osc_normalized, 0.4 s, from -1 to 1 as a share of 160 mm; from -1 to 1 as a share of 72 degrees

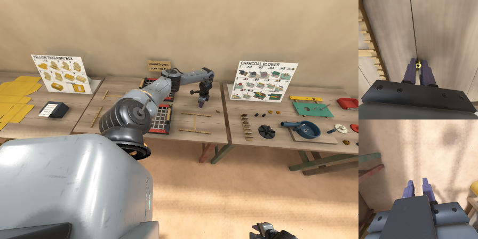R 554 -130 771, 0 -1 -100, 0 -100 1, 24. L 400 673 834, 0 0 -100, 44 90 0, 16. Base. Head 85 58. Camera 166 69 1606, 5 53 -85, 100 -9 0

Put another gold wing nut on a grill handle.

[0.000, 0.000, 0.000, 0.000, 0.000, 0.000, 0.49, 0.000, 0.000, 0.031, 0.000, 0.000, 0.000, 1.00, 0.000, 0.000, 0.000, 0.000, 0.000]
